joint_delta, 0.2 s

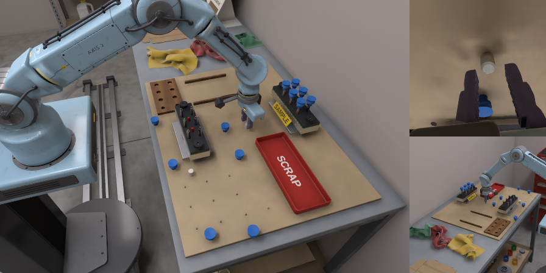R joints 1 60 2 78 -16 49 -18, 676 2 47, 0 0 -100, 13 -99 0, 28. Torso joints 530. Base. Camera 368 -617 683, 18 66 -73, 96 -27 -2

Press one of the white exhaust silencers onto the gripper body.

R501515500486500498500500 B500500500
